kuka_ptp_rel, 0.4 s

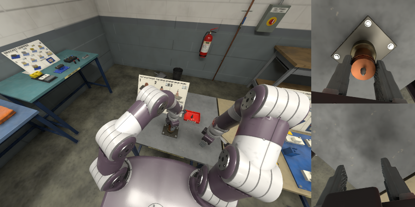R joints 18 10 29 126 1 14 -71, 309 -271 103, 1 0 -100, 78 -62 1, 59. L joints -36 30 31 85 0 34 150, 399 -55 80, 0 0 -100, -91 -41 0, 39. Torso joints 761. Base. Camera 19 9 773, 64 9 -76, 13 -99 0

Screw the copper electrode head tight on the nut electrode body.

R: PTP_REL {A1 0.05, A2 -0.06, A3 0.02, A4 0.07, A5 0.04, A6 -0.04, A7 -0.08}
L: PTP_REL {A1 -0.03, A2 -0.14, A3 0.06, A4 0.14, A5 -0.17, A6 -0.22, A7 -30.17}
L: GRIP(26.1)
